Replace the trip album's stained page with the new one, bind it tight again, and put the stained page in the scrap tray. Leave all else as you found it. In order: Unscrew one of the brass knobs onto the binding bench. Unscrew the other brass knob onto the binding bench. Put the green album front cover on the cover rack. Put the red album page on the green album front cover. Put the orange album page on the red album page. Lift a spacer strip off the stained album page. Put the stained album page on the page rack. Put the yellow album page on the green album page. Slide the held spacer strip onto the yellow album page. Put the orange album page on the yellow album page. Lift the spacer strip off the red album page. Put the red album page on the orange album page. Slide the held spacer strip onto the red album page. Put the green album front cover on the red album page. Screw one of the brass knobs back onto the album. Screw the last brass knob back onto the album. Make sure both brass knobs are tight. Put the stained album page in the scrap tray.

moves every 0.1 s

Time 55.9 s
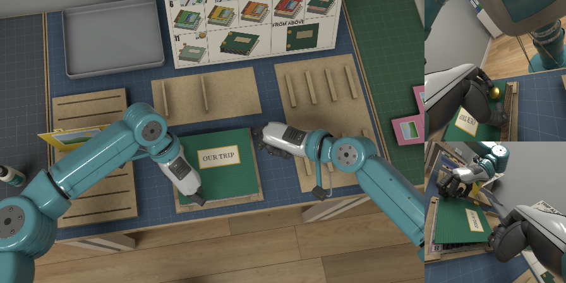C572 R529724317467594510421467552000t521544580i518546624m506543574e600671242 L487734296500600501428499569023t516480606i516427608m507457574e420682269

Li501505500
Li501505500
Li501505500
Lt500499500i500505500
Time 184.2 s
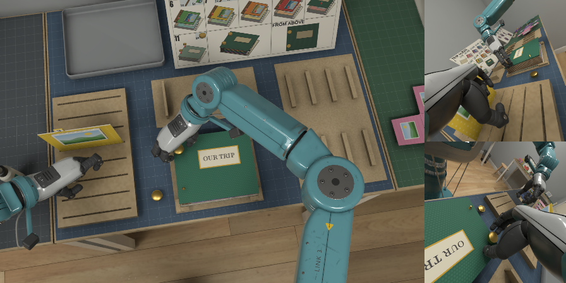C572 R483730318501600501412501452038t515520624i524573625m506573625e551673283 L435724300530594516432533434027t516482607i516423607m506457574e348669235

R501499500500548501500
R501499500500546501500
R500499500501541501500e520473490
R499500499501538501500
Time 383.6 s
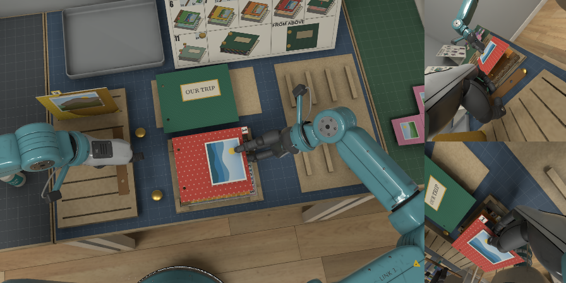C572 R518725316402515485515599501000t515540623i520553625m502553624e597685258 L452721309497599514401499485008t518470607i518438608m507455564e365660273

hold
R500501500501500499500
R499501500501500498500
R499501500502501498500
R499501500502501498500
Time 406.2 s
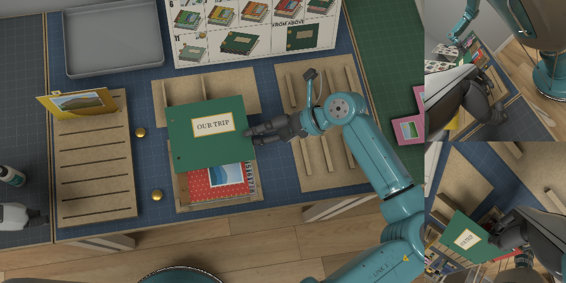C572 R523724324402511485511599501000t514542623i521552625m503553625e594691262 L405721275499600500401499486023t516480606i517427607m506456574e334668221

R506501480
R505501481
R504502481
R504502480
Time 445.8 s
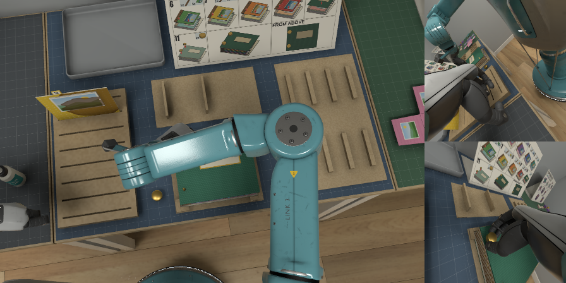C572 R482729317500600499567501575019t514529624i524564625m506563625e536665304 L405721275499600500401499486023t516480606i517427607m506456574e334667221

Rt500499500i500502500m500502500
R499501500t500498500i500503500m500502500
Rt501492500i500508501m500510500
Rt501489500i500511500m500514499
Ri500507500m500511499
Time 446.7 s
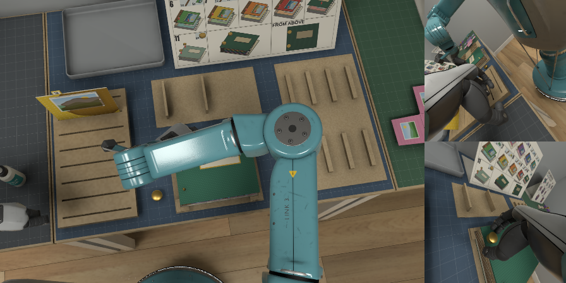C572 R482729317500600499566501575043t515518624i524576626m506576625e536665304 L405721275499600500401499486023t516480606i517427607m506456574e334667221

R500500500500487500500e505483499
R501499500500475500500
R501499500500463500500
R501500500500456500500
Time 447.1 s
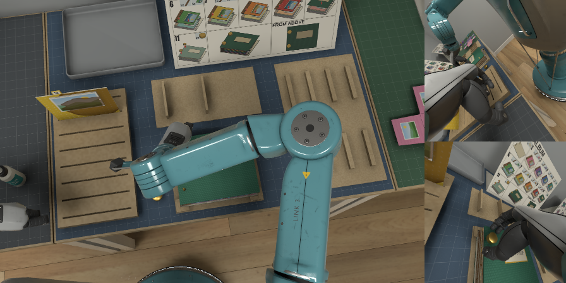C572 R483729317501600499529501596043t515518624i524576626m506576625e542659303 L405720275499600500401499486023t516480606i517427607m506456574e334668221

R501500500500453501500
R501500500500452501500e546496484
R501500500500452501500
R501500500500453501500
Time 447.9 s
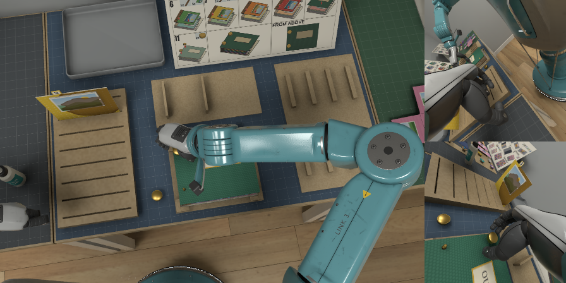C572 R483729317500600500415501553043t515518624i524576626m506576625e569653291 L405720275499600500401499486023t516480606i517427607m506456574e334667221

R500500502500470500500e499496500
R499500503501471500500e503512501
R499500501500471501500e505527502
R500500500500470501500e503534504
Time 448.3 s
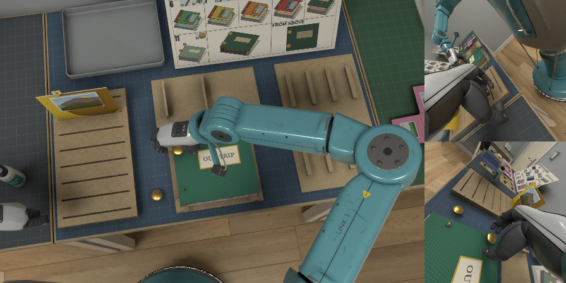C572 R483729318500600500401500513043t515518624i524576626m506576625e570657291 L405720275499600500401499486023t516480606i517427607m506456574e334667221

R501502500500464500500e496539508
R500500501500456500500
R500498500500452501500
R499499499500452500500
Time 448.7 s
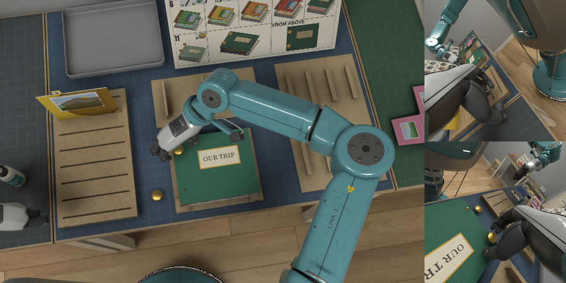C572 R483729318499600500412499452043t515518624i524576626m506576625e564670296 L405720275499600500401499486023t516480606i517427607m506456574e334668221

R499501500500452500500e460506516
R499501501500454500500
R500500500501462500500
R500501500501472499500
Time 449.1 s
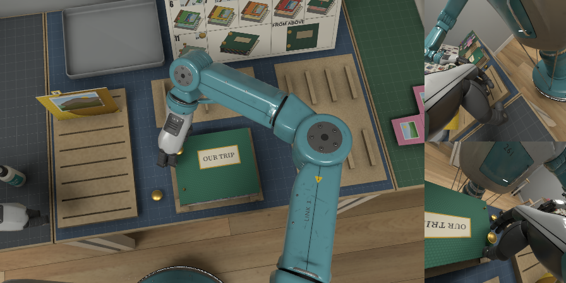C572 R483729318498600499455498411043t515518624i524576626m506576625e549673302 L405721275499600500401499486023t516480606i517427607m506456574e334667221

R500501501501485499500
hold
hold
Rt500502500i500495499m500498500
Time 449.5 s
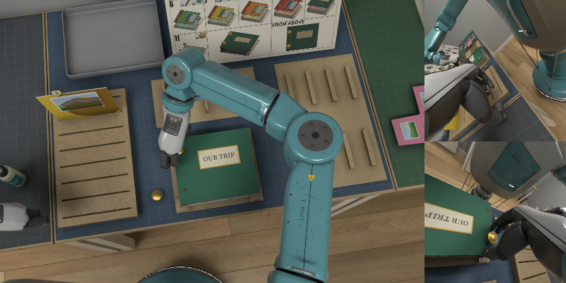C572 R483729318499600499463499407043t515518624i524576626m506576625e545673303 L405721275499600500401499486023t516480606i517427607m506456574e334667221

Rt500505500i500493499m500495500
hold
Ri500496500m500495500
Rt500503500i500496500m500495500
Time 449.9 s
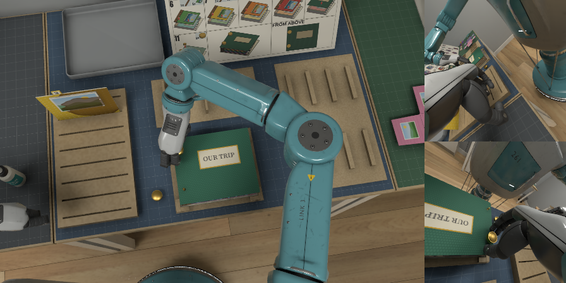C572 R483729318499600499463499407032t515522624i524568625m506570625e545673303 L405721275499600500401499486023t516480606i517427607m506456574e334667221

Ri500496500
Rt500503500i500496500m500495500
Rt500503500i500496500m500495500
Rt500503500i500498500m500495500
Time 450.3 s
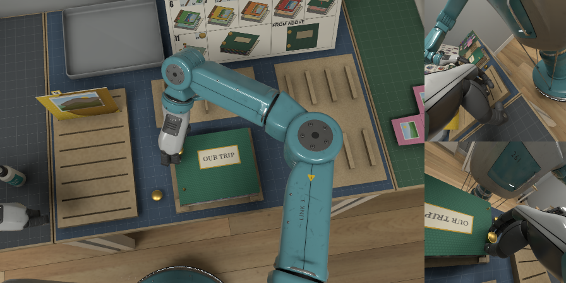C572 R483729318499600499463499407024t515525624i524565625m506564625e545673303 L405721275499600500401499486023t516480606i517427607m506456574e334667221

Rt500503500i500501500m500495500
Rt500504500m500501500
Rm500501500
Rt500504500
Rt500504500
hold
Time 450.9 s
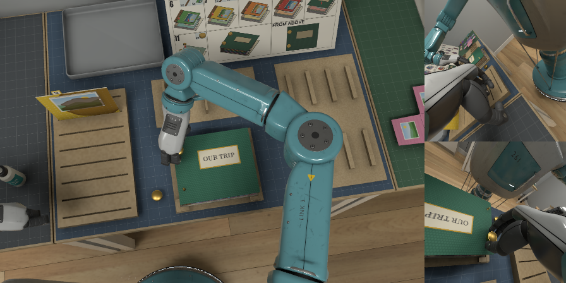C572 R483729318499600499463499407018t515531624i524565625m506564625e545673303 L405721275499600500401499486023t516480606i517427607m506456574e334667221

Rt501505498i499497499m500496498
Rt501511496i499493498m500493497
Rt502517494i499490497m500490496
hold
Rt501515495i499493498m499492497
R501499500500505500500
R501499500500514500500e513496497
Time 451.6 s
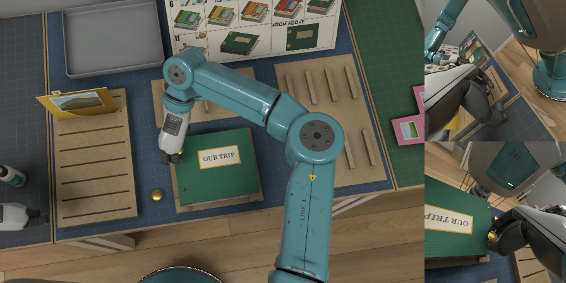C572 R483729318499600499458499409016t515532623i524564625m506562625e546673303 L405721275499600500401499486023t516480606i517427607m506456574e334667221

R500499500500526500500
R500499500500538500500
R500500499500545500500e540495486
R500499499500547500500
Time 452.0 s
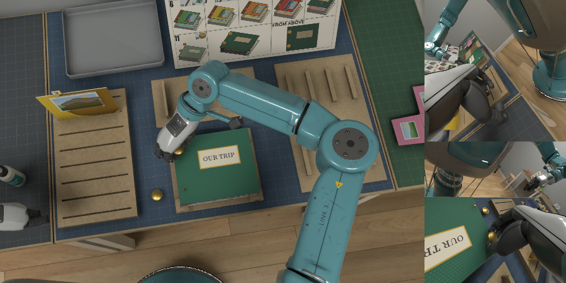C572 R483729318500600500416500446016t515532623i524564625m506562624e559671298 L405721275499600500401499486023t516480606i517427607m506456574e334667221

R500499500500547500500t503518494i498492498m500492497
R500500500500546500500t503520493i498491497m500491496e528484485
R500500499500544500500t503523492i498489497m500490496e519475488
R500500499499539501500
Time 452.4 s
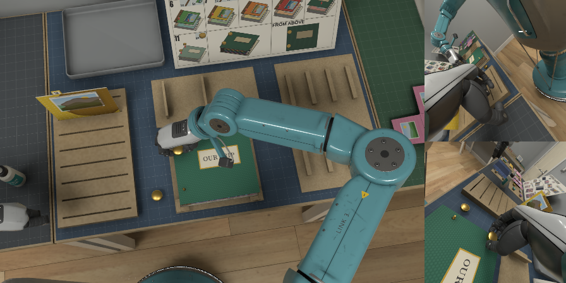C572 R483729318501600501400501508015t515533624i524564625m506561624e570664292 L405721275499600500401499486023t516480606i517427607m506456574e334668221

R499500499499535501500
R499500499499534500500t503523491e503494497
R499500499500536500500
R499501499500538500500
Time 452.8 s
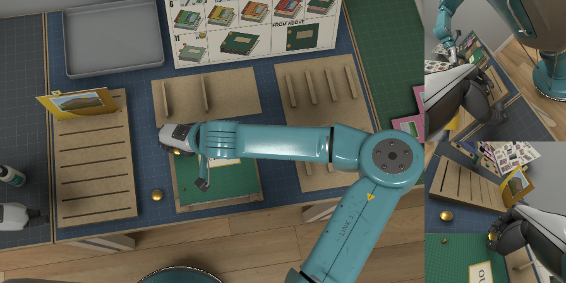C572 R483729317500600500417500556014t514533623i524563625m506562625e572660291 L405721275499600500401499486023t516480606i517427607m506456574e334667221

R499501499500542500500
R499500500500546500500
R499500500500548500500e470507518
R499500501500548499500
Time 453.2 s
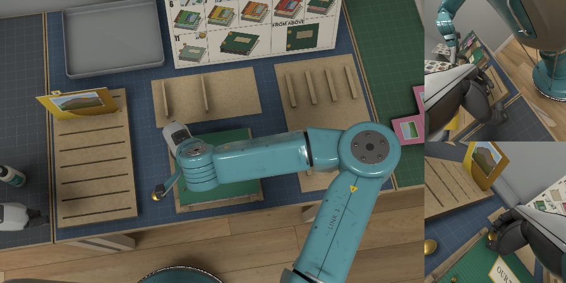C572 R483729317500600500469500595014t514533623i524563625m506562625e565664295 L405721275499600500401499486023t516480606i517427607m506456574e334667221

R498500501500548499500
R499501501500548499500e453507517
R499501500500548499500e452502514
R499501500499547499500e453491510
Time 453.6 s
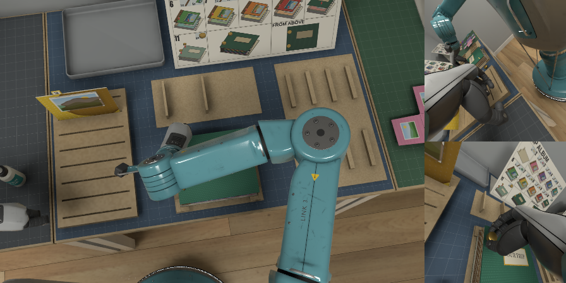C572 R483729317499600500537500593014t514533623i524563625m506562625e547666302 L405721275499600500401499486023t516480606i517427607m506456574e334668221

R499500500499539499500e460483505
R499500500500528498500e470482502
R500500500500516499500
Ri498488496
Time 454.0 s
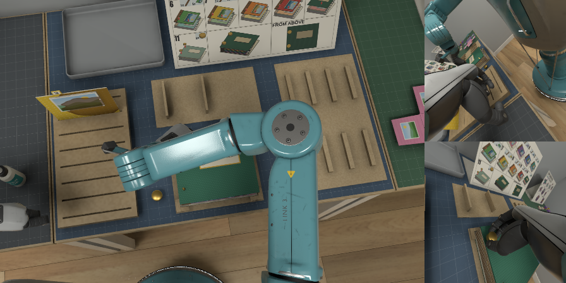C572 R482729317500600500566500575014t514533623i524563625m506562625e535660304 L405721275499600500401499486023t516480606i517427607m506456574e334667221

Rt503519493i498490496m500491496
Rt503516494i498491497m500493497
Rt503515495i498492497
Rt501508498i499496499m500496499
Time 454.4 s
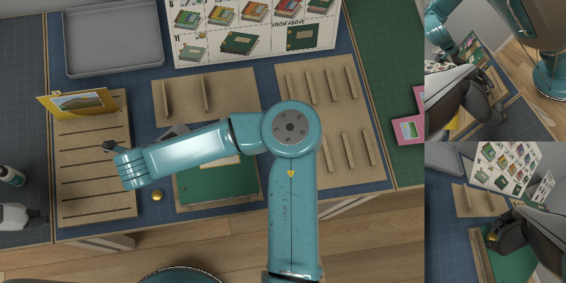C572 R482729317500600500566500575015t515533623i524563625m506562625e535661304 L405721275499600500401499486023t516480606i517427607m506456574e334667221

Rt500501500i500499500m500499500
Rt500499500i500501500m500501500
Rt500499500i500501500m500502500
Rt500499500i500502500m500502500
Rt500498500i500503500m500503500
Rt500490500i500509500m500510500
Rt500488500i499510500m501512500
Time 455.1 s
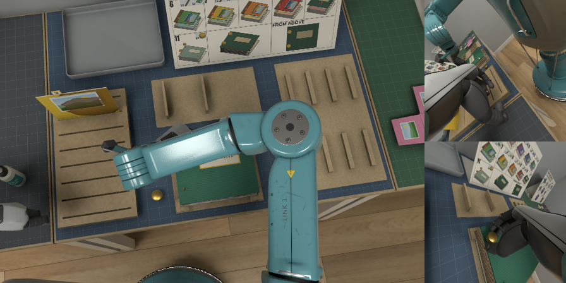C572 R482729317500600500566500575030t515525624i525571625m506570625e535661304 L405721275499600500401499486023t516480606i517427607m506456574e334667221

Ri499507500m501509500
hold
hold
hold
R500500500500495500500
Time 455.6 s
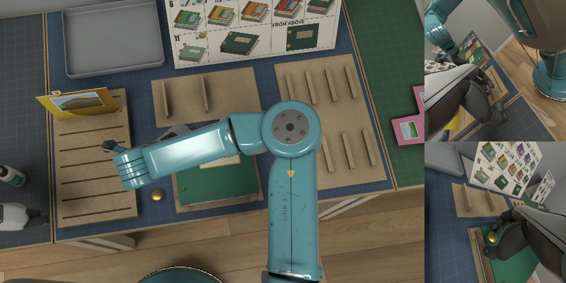C572 R482729317500600500566500575043t514518624i524576625m506576625e535661304 L405721275499600500401499486023t516480606i517427607m506456574e334667221

R500500500500486500500
R500500500500474500500e518490497
R500500500500462500500
R500500500500455500500
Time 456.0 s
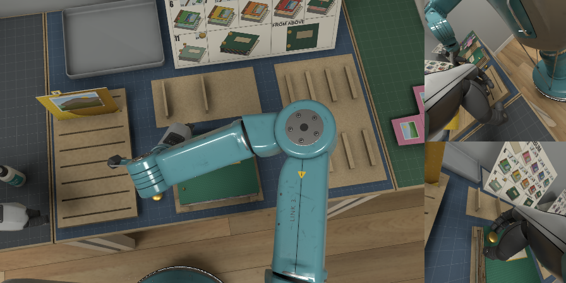C572 R482729317501600500536500593043t514518624i524576625m506576625e542658303 L405721275499600500401499486023t516480606i517427607m506456574e334667221

R501500500500453500500e544493488
R501500500500452501500
R501499500500452501500e544495483
R501501500500453501500 Le500502501
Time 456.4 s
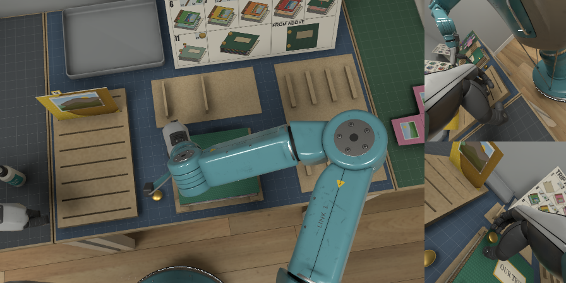C572 R483729317501600500467500594043t514518624i524576625m506576625e560655297 L405721275499600500401499486023t516480606i517427607m506456574e334668221

R501501501499453500500
R501499500499457501500 L500498500500500500500
R500500500499465501500e507486492 L500501499
R500500502500471501500e495478496 Le500501500
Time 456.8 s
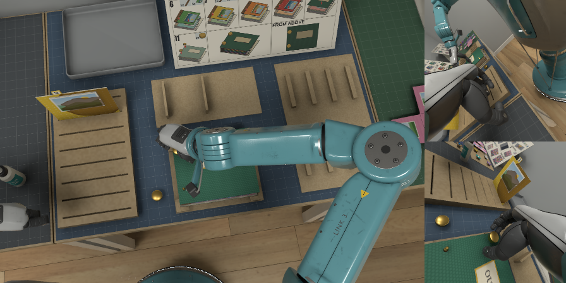C572 R483730317501600500419501558043t514518624i524576625m506576625e568651291 L405720275499600500401499486023t516480606i517427607m506456574e334666221

R500500501500473501500
R500501502500475500500e498500501
R499498503501476500500e508522502
R500500500500475500500
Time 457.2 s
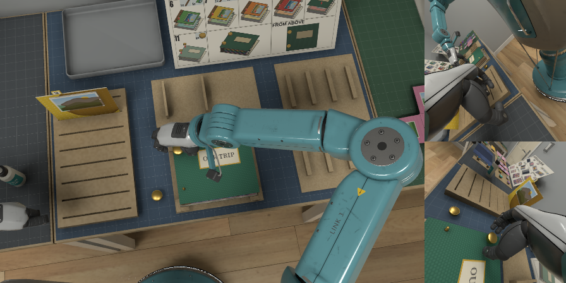C572 R483729318500600501403500524043t515518624i524576625m506576625e567650292 L405720275499600500401499486023t516480606i517427607m506456574e334667221

R500501500500473500500e507539504
R500500501500465500500e500542507
R501500500500457500500
R500500500499453501500
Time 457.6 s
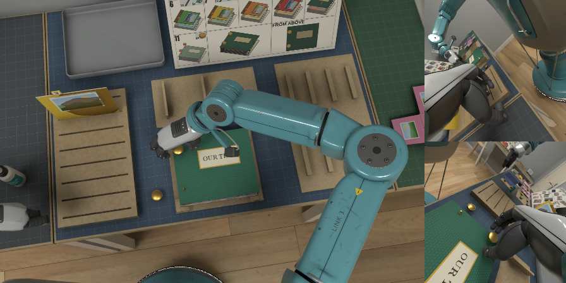C572 R483730318500600500403500475043t515518624i524576625m506576625e566666295 L405721275499600500401499486023t516480606i517427607m506456574e334668221

R499499500500452501500
R499500500500452500500e461507516
R499500500500454500500
R499501500501463500500
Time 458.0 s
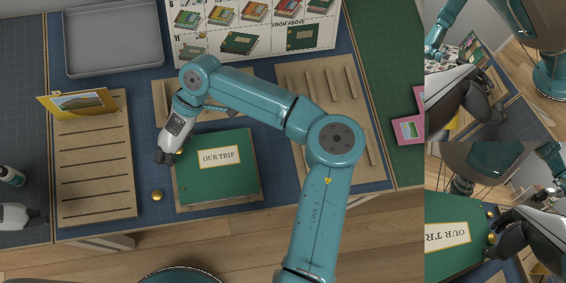C572 R483729318498600499442498419043t515518624i524576625m506576625e551670301 L405721275499600500401499486023t516480606i517427607m506456574e334668221

R500501500501474499500
R501501501501486499500e485496503
hold
R500500500
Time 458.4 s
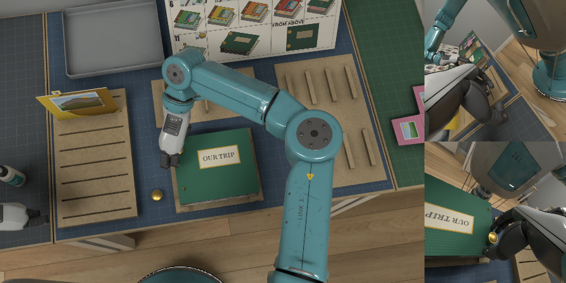C572 R483729318499600499463499407043t515518624i524576625m506576625e545670303 L405720275499600500401499486023t516480606i517427607m506456574e334667221

hold
hold
Rt500504500i500496500m500495500
hold
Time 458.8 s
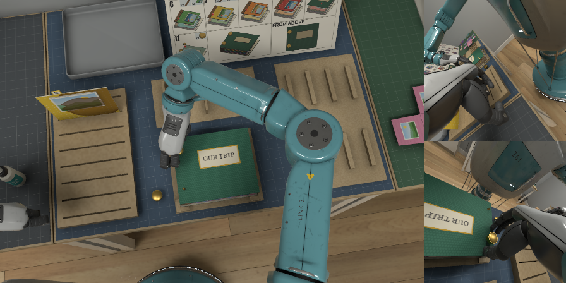C572 R483730318499600499463499407039t515520624i524574625m506574625e545670303 L405721275499600500401499486023t516480606i517427607m506456574e334667221

Rt500504500i500496500
Rt500504500i500496500m500495500
Ri500496500
Rt500503500i500496500m500496500
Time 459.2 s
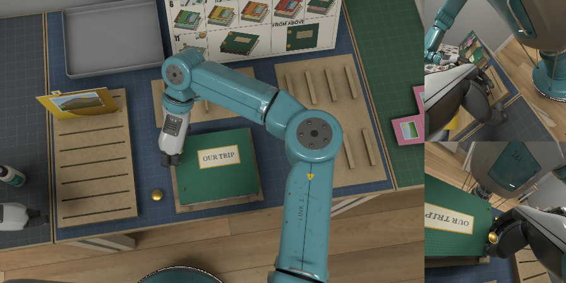C572 R483730318499600499463499407029t515524624i524569625m506568625e545670303 L405721275499600500401499486023t516480606i517427607m506456574e334667221

Rt500503500i500496500m500495500
Rt500503500i500496500
Rt500503500i500496500m500495500
Rt500503500i500496500m500495500
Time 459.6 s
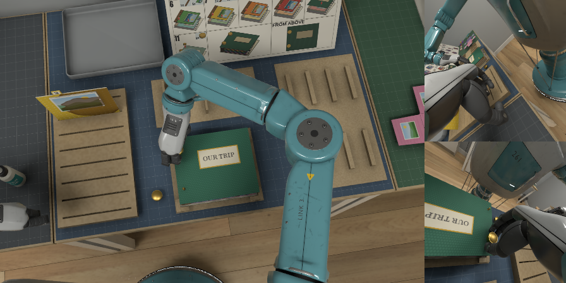C572 R483730318499600499463499407021t515527624i524564625m506563625e545670303 L405721275499600500401499486023t516480606i517427607m506456574e334667221

Rt500504500i500496500m500498500
Ri500496500m500501500
Rt500499500i500498500
Rt501509498i499496499m500494498
Rt501517495i499493497m499490496
Rt501516496m499491497
Rt501517494i499492497m499491496
R500500500500502500500t501516495
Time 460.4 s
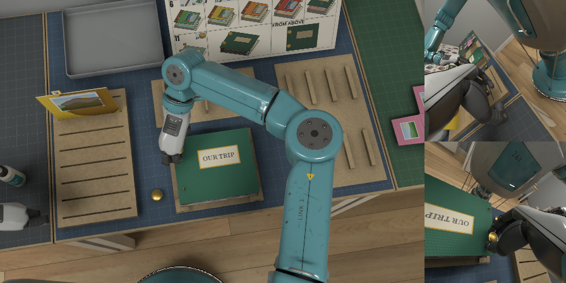C572 R483730318499600499463499407016t516530624i524561625m506562625e545670303 L405721275499600500401499486023t516480606i517427607m506456574e334667221

R500500500500510500500
R500499501500521500500
R500499501500534500500
R500500501500543500500t501517494m500490496e538494488
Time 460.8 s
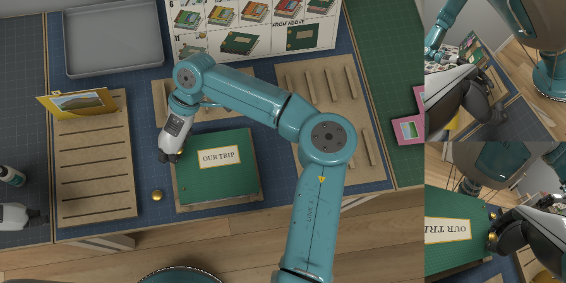C572 R483730318499600500438500422016t515530624i524561625m506562625e552670301 L405721275499600500401499486023t516480606i517427607m506456574e334667221

R500499501500547500500t501520493i498491497m500489496
R500499501500548500500t502522492i498490496m500488495
R501500500500547500500t502523491i498489496m499487494e530484483
R501500500500545500500t502523492
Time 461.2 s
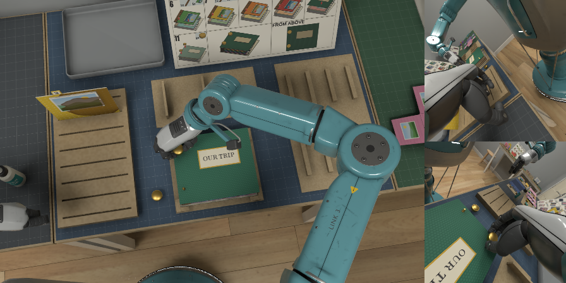C572 R483730318500600500402500479015t516531624i524561625m506562625e567665294 L405720275499600500401499486023t516480606i517427607m506456574e334667221

R501500500500539501500e511471490
R500500500500532501500
R501500500500529500500e496469496
R501500500500528500500
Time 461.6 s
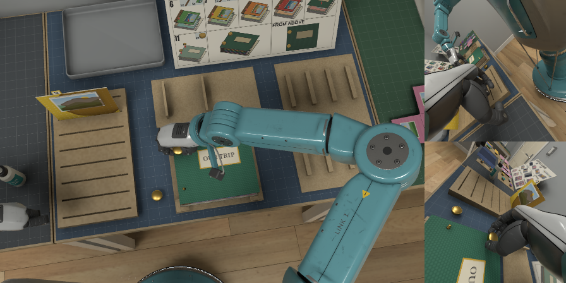C572 R483730318500600500404500529015t516531624i524560625m506562625e569653291 L405721275499600500401499486023t516480606i517427607m506456574e334667221

R501500499500528500500
R500501500500529500500
R500501500500532500500e497511505
R500500500500539499500 Le500502500
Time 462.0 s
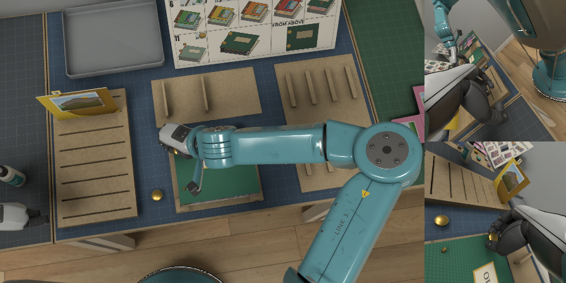C572 R483730317500600500425500566015t516532624i524560625m505562625e568654292 L405721275499600500401499486023t516480606i517427607m506456574e334668221

R500500500499545499500
R500500500500548500500
R500500500500548500500
R500500499500548500500t501522492e457504517
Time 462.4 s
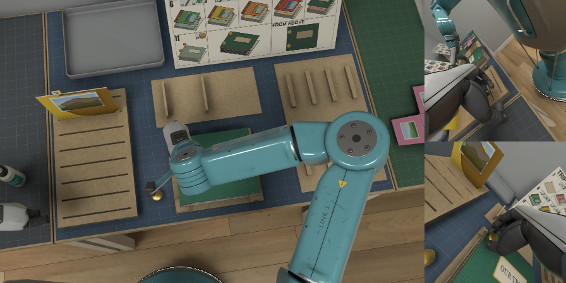C572 R483730317500600500482500598015t516531624i524560625m505562625e557657298 L405721275499600500401499486023t516480606i517427607m506456574e334667221

R500500499500548499500
R500500499500548499500
R500500499500544499500e462508508
R500500499499535499500e469499504
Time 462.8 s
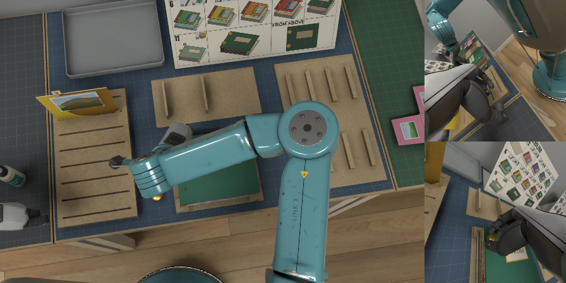C572 R482730317500600500548500587015t516531624i524560625m505562625e540660303 L405721275499600500401499486023t516480606i517427607m506456574e334668221

R500500499499524499500e478493501
R500500499500512500500t500520493m500488495
Rt499516495i498492498m501490496
Rt500518493i498491497m500489495
